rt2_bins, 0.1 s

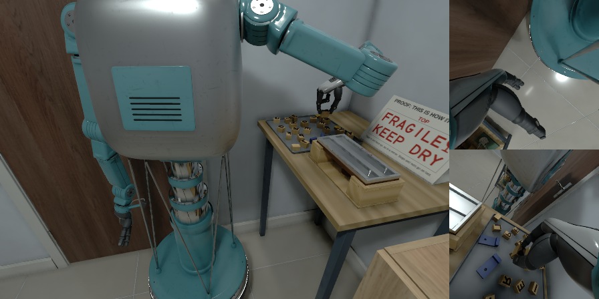R 215 -509 919, 1 0 -100, 0 100 0, 13, tips 15 27 125, 15 64 126, 7 45 63. L -74 279 456, -82 -3 -57, -54 -29 79, 96, tips 15 12 123, 21 -106 124, 4 -106 125. Base. Camera -648 -204 1268, 85 8 -52, 8 -100 -3

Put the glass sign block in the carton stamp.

0 112 127 131 128 128 136 255 128 128 128 128 128 128 128 128 128 128 128 128 128 128 128 0 128 128 128 128 128 128 128 128 128 128 128 128
